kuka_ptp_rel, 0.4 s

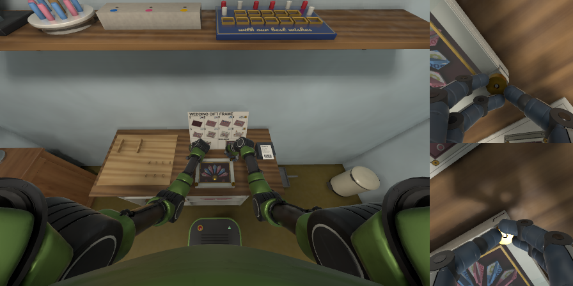R joints -6 12 72 35 -65 111, 571 -117 870, -1 -4 -100, -42 -90 4, 4, tips 0 -8 141, 12 6 142, -12 20 147. L joints -19 13 69 -37 -69 -103, 572 121 867, -2 -3 -100, 66 75 -3, 7, tips 0 12 143, 12 -22 147, -12 -2 143. Torso joints 794. Base. Head 0 57. Camera 125 0 1786, 53 0 -85, 0 -100 0

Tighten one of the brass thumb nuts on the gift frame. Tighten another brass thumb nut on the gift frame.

R: PTP_REL {A1 0.01, A2 -0.08, A3 0.13, A4 0.00, A5 -0.02, A6 0.01}
R: GRIP(42.8)
R: SET_thumb({thumb_x 0.0, thumb_y -27.7, thumb_z 5.8})
R: SET_index({index_x 0.0, index_y 18.0, index_z 3.2})
R: SET_middle({middle_x 0.0, middle_y 19.9, middle_z 4.1})
L: PTP_REL {A1 -0.03, A2 -0.07, A3 0.12, A4 -0.01, A5 -0.05, A6 0.00}
L: GRIP(21.5)
L: SET_thumb({thumb_x 0.0, thumb_y 10.1, thumb_z 2.2})
L: SET_index({index_x 0.0, index_y -10.6, index_z 1.3})
L: SET_middle({middle_x 0.0, middle_y -10.9, middle_z 1.6})
